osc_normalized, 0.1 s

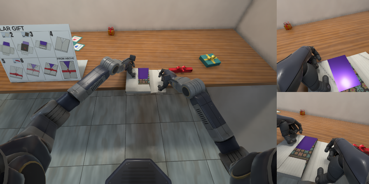R 557 -115 35, 23 49 -84, 97 -11 20, 32, tips 15 15 107, 16 80 108, 6 44 74, -10 40 66, -21 39 59. L 664 19 19, 10 -50 -86, -99 -6 -9, 31, tips 16 -15 108, 16 -79 108, 6 -44 74, -10 -41 66, -21 -39 60. Base. Head 0 54. Camera 105 -1 559, 59 0 -81, 0 -100 0

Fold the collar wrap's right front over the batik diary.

[-0.019, -0.101, -0.052, 0.002, -0.077, -0.046, 0.35, 0.000, 0.000, 0.000, 0.000, 0.000, 0.000, 0.000, 0.000, 0.000, 0.000, 0.000, 0.000, 0.000, 0.000, 0.000, 0.000, 0.000, 0.000, 0.000, 0.000, 0.000, 0.35, 0.000, 0.000, 0.000, 0.000, 0.000, 0.000, 0.000, 0.000, 0.000, 0.000, 0.000, 0.000, 0.000, 0.000, 0.000, 0.000, 0.000, 0.000, 0.000, 0.000]
